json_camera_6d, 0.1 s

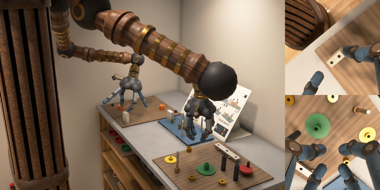R 246 175 1378, 1 93 36, -45 -32 83, 40, tips 0 -30 179, 30 0 179, 0 30 179, -30 0 179. L -98 65 1825, -24 95 20, -53 -30 79, 59, tips 0 40 179, 144 0 159, 0 -39 179, -144 0 159. Base. Camera 826, -1 -93 -36
{"right": {"position": [0.246, 0.175, 1.378], "rotation": [-0.894, 0.167, -0.416, -0.448, -0.321, 0.835], "gripper": 0.040, "thumb": [0.000, -0.030, 0.179], "index": [0.030, 0.000, 0.179], "middle": [0.000, 0.030, 0.179], "ring": [-0.030, 0.000, 0.179]}, "left": {"position": [-0.098, 0.065, 1.825], "rotation": [-0.814, -0.083, -0.576, -0.530, -0.303, 0.792], "gripper": 0.059, "thumb": [0.000, 0.040, 0.179], "index": [0.144, 0.000, 0.159], "middle": [0.000, -0.039, 0.179], "ring": [-0.144, 0.000, 0.159]}, "base": [0.000, 0.000, 0.000]}

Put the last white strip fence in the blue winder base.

{"right": {"position": [0.246, 0.175, 1.378], "rotation": [-0.894, 0.166, -0.416, -0.448, -0.321, 0.834], "gripper": 0.039, "thumb": [0.000, -0.030, 0.179], "index": [0.029, 0.000, 0.179], "middle": [0.000, 0.029, 0.179], "ring": [-0.029, 0.000, 0.179]}, "left": {"position": [-0.098, 0.068, 1.826], "rotation": [-0.814, -0.081, -0.576, -0.530, -0.304, 0.792], "gripper": 0.060, "thumb": [0.000, 0.040, 0.179], "index": [0.147, 0.000, 0.157], "middle": [0.000, -0.039, 0.179], "ring": [-0.146, 0.000, 0.158]}, "base": [0.000, 0.000, 0.000]}
